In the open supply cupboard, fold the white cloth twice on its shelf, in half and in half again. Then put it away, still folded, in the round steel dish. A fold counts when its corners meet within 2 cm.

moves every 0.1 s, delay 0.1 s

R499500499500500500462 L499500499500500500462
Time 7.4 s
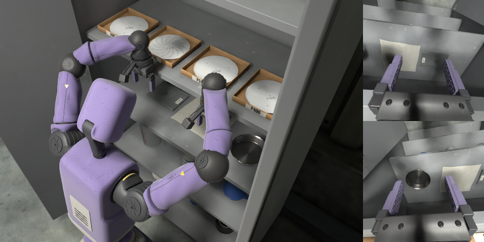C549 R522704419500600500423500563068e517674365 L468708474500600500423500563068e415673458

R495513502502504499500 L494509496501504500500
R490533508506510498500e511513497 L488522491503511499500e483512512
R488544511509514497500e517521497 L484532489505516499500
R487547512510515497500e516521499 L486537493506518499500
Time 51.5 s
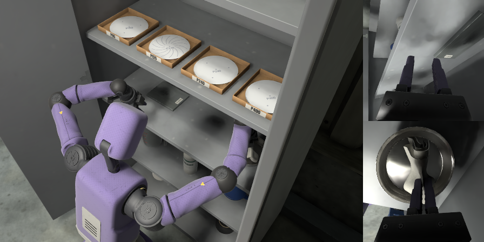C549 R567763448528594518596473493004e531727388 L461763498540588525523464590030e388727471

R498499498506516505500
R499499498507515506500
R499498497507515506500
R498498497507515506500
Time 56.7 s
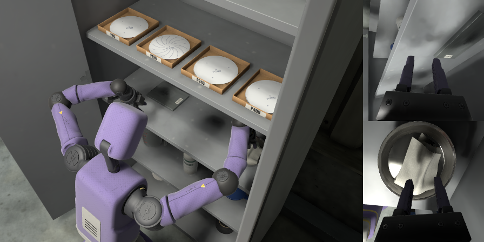C549 R565762446531594517595472484034e532726385 L461763498540588525523464590030e388727471

R497499494490475495500
R497500494489474497500
R497501494489474497500
R496501494489475496500
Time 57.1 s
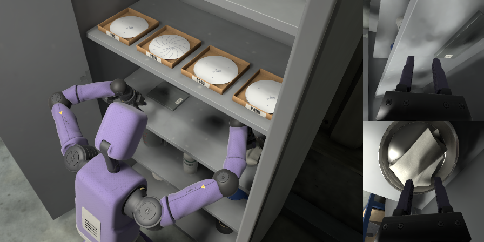C549 R564763444532594513590466526034e532726384 L461763498540588525523464590030e388727471

R496501494488476494500
R495502494487476493500
R495503493487476493500
R496503493488478493500
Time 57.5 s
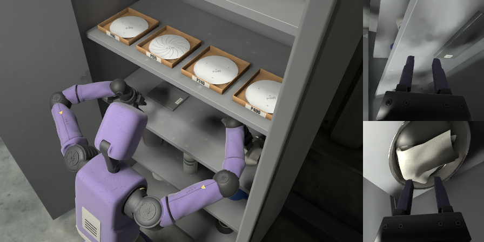C549 R562763442537593508570467564034e532725383 L461763498540588525523464590030e388727471

R497502495493487496500
R498500497498496499500
hold
hold
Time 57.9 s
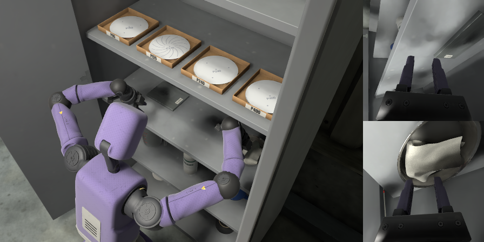C549 R561764441540591506556470577034e533725382 L461763498540588525523464590030e388727471

hold
hold
hold
R499499500
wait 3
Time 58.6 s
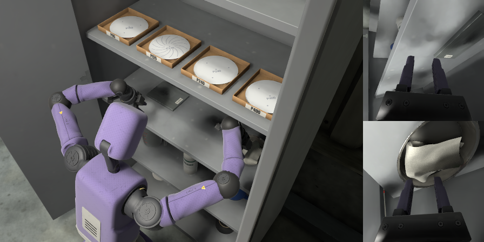C549 R561764441540591506556470577034e533725382 L461763498540588525523464590030e388727471

R497501495499500501494
R494503492499500503500
R494505493499500504500
R495507494498500505500
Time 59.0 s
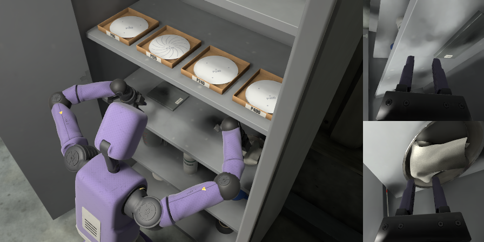C549 R560765439537593505557472577028e533725381 L461763498540588525523464590030e388727471

R497508497497501504500
R500507499497501503500
R501506501
R502505502499500501500
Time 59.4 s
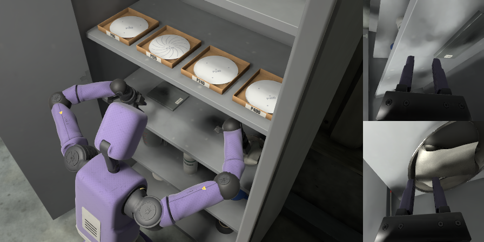C549 R559768439532595501559479578028e533727382 L461763498540588525523464590030e388727471

R503506503
R504508504
R505510504
R505512505
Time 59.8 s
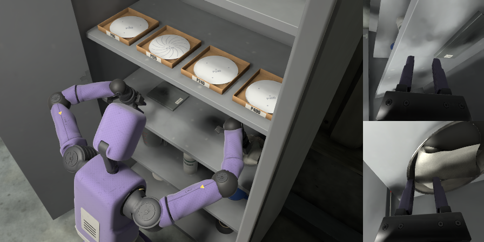C549 R560769439531595499560481578030e532727385 L461763498541588525523464590030e388727471

R506514505502500498500
R505516505503500498500
R502510502
hold
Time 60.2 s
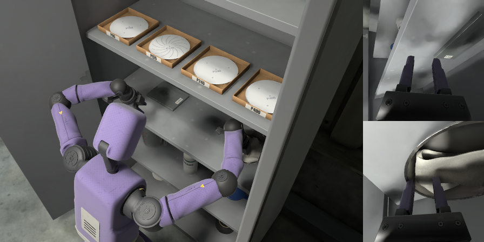C549 R561773441532595500560480578029e532729386 L461764498540588525523464591030e389727472

hold
R502504501
hold
hold
R501502499
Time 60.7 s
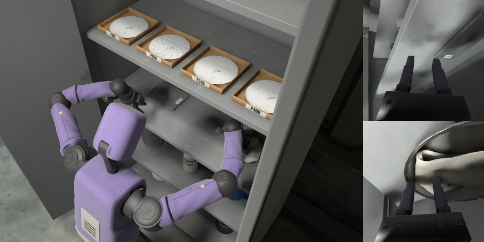C549 R561773441532595501560479578029e533729386 L461763498540588525523464590030e388727471

R501500498
R501499498
R500497498
R500496497
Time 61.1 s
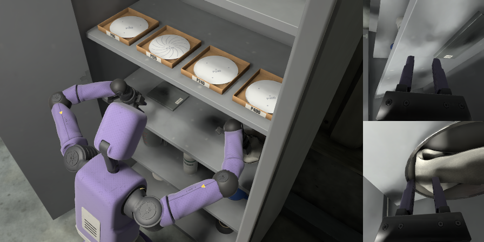C549 R561772441532595501559479578028e533729385 L461763498540588525523464590030e388727471

R499496497
R499496497
R499497497
R499496498500499500500
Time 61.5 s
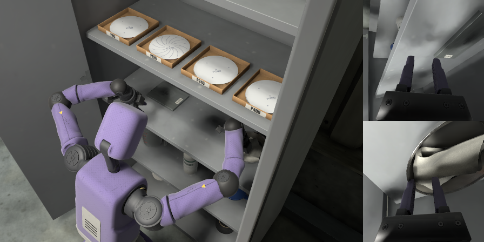C549 R561770441533594502559478577027e533728385 L461763498540588525523464590030e388727471

R500495499
R500494499
R500494500
hold
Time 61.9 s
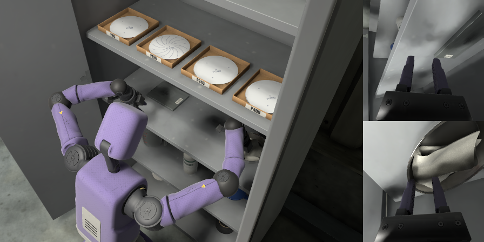C549 R561768441533594502559478578028e532727385 L461763498540588525523464590030e388727471

hold
R499499498
hold
R499500498500501500500
R499500498501505502500
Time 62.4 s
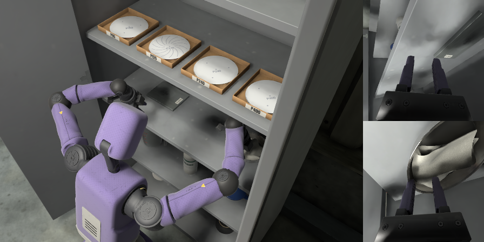C549 R562767442533594502559478578028e532727385 L461763498540588525523464590030e388727471

R500500497503508505500
R501501496504510506500
R502501496504510506500
R501501497504510505500
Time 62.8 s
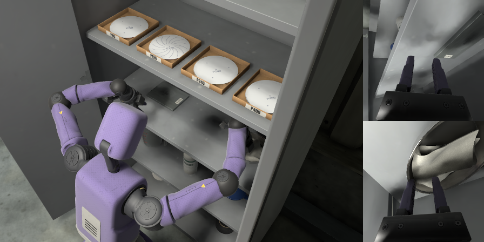C549 R562768441526596503569479569028e532727385 L461763498540588525523464590030e388727471

R501502497504510505500
R501502496504510505500
R501502496504510505500
hold
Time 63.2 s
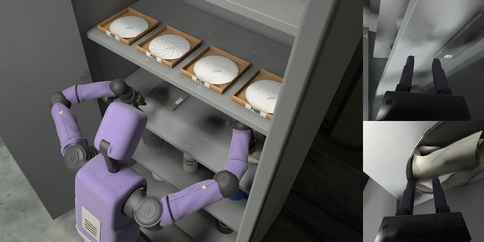C549 R562768441520598507580480557028e533728385 L461763498540588525523464590030e388727471

R500500498501502501500
hold
hold
R498500498499501499540 L508500493501511508507
R497501498498501499500 L515501488502521516500
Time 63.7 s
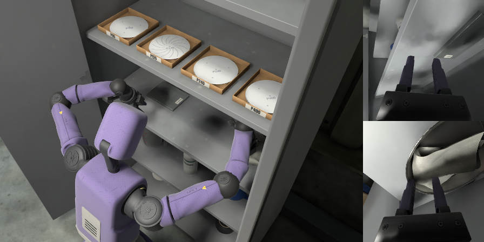C549 R562768441518598508582481554028e533729384 L461763498540588525523464590030e388727471

R496501498497502499500 L519500486503525518500e539481507
R495500498497502499500 L519500486504525518500e540482504
R495499499498501500500 L518500485506525517500
R495500499498501500500 L519501485508525516500
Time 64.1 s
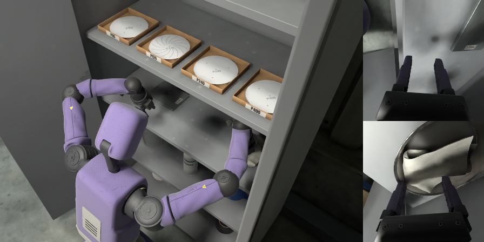C549 R561769440521598503583481553066e533728385 L469764493523596518561472574037e402719474

R495501499498501499500 L520500485510525515500
R495500499498501499500 L521500484512525514500
R494500499498502500500 L522500482513525512500
R494500499498502500500 L523499482514525510500e533491490
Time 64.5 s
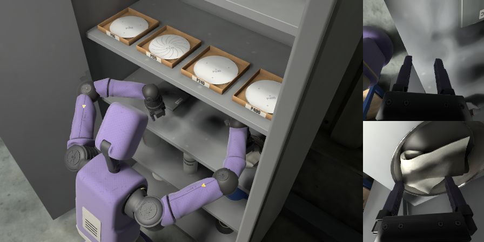C549 R560769441523597500583481552067e532728387 L479764487508596526590482540037e418715472

R494500500497501500500 L524499482515525508500
R494500500497501500500 L524499481516526506500
R495500499498501500500 L525499480516526504500
R495500499498501500500 L526499479516526502500
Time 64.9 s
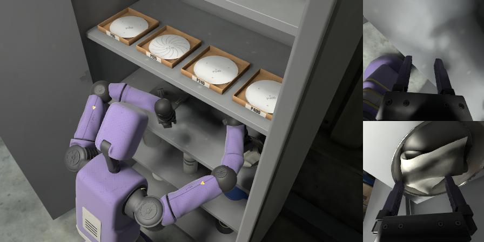C549 R559769441524597495584482551067e531727389 L490764479509589545600490499037e431711467

R494500499498502499500 L527499479517526499500
R494500500498502499500 L527499479516526497500e518497488
R494500500498501500500 L528498477515527495500
R494500500498501500500 L530497476514527494500
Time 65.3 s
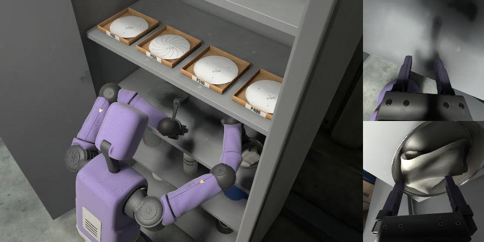C549 R557769441525596491585482550068e530727391 L502764469530575559591497458037e440708462

R494500500497501500500 L531497476513527492500
R495500500497501499500 L531498476511527490500
R495500500 L529499477510522488500
L526501477509517487500
